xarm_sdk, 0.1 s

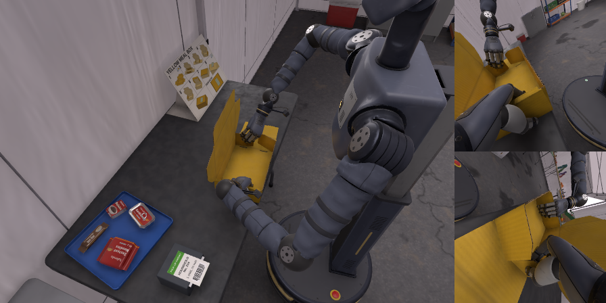R 437 -207 801, 48 4 -88, -9 100 0, 0, tips 11 41 122, 17 52 124, 4 53 125, -13 54 122, -29 53 110. L 380 84 778, -19 -5 -98, 5 100 -6, 14, tips 14 -33 126, 21 -65 126, 4 -58 124, -12 -60 121, -30 -55 110. Base. Camera 271 734 1759, 19 -65 -73, -97 -25 -3
right.set_servo_cartesian([436.6, -207.3, 801.5, -179.9, 28.8, -174.5])
right.set_gripper_position(0)
right.move_thumb(11.4, 40.7, 122.3)
right.move_index(16.7, 52.2, 124.4)
right.move_middle(4.1, 53.2, 124.6)
right.move_ring(-13.0, 53.8, 122.4)
right.move_little(-28.9, 53.5, 109.6)
left.set_servo_cartesian([379.7, 84.0, 778.0, -176.7, -10.6, 176.3])
left.set_gripper_position(120)
left.move_thumb(14.1, -32.8, 125.9)
left.move_index(21.3, -64.7, 125.6)
left.move_middle(3.9, -57.9, 124.1)
left.move_ring(-12.3, -60.3, 121.2)
left.move_little(-29.6, -54.6, 109.7)
base.move(0.0, 0.0, 0.0)

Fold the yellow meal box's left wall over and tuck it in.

right.set_servo_cartesian([436.2, -210.6, 788.2, -179.6, 27.4, -175.0])
right.move_thumb(18.6, 67.4, 109.3)
right.move_index(19.6, 36.7, 117.2)
right.move_middle(4.6, 45.5, 121.1)
right.move_ring(-11.7, 47.6, 119.4)
right.move_little(-27.3, 49.7, 108.3)
left.set_servo_cartesian([378.4, 88.3, 772.8, -175.3, -12.9, 177.4])
left.set_gripper_position(0)
left.move_thumb(16.7, -54.4, 118.3)
left.move_index(20.3, -54.9, 123.1)
left.move_middle(3.9, -55.4, 123.6)
left.move_ring(-12.2, -58.9, 121.0)
left.move_little(-27.9, -58.3, 109.7)
